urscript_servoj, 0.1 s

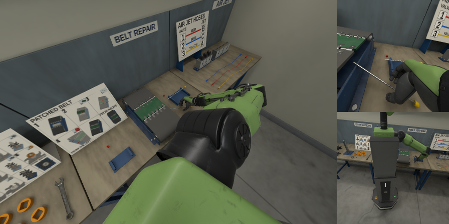R joints -43 64 76 5 103, 290 -559 46, 23 27 -94, 81 -59 3, 34, tips 15 23 125, 24 71 125, 6 71 125, -10 40 66. Torso joints 803. Base. Head -56 56. Camera 89 -59 766, 31 -46 -83, -83 -56 0
servoj([-0.7558, 1.1086, 1.3275, 0.0820, 1.7964])
rq_move(165)
set_thumb([0.015, 0.023, 0.125])
set_index([0.024, 0.071, 0.125])
set_middle([0.006, 0.071, 0.125])
set_ring([-0.010, 0.040, 0.066])
set_torso([0.803])
set_base([0.000, 0.000, 0.0000])
set_head([-0.9782, 0.9805])

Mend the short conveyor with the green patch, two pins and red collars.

servoj([-0.7566, 1.1098, 1.3282, 0.0813, 1.7973])
rq_move(173)
set_thumb([0.015, 0.026, 0.125])
set_index([0.024, 0.069, 0.126])
set_middle([0.006, 0.069, 0.125])
set_base([0.000, 0.000, 0.0004])
